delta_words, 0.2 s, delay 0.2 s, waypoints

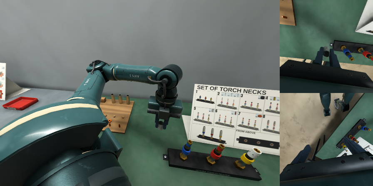R 326 147 -57, 0 100 0, -64 0 77, 110. L 85 316 262, 0 100 0, 97 0 -25, 20. Base. Head 50 32. Camera 488, 0 53 85, 100 0 0

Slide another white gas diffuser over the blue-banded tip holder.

R tipaway 0 L right 80 up 20 near 40 tipaway 1 tipright 1 close 11 B500500500 E495500
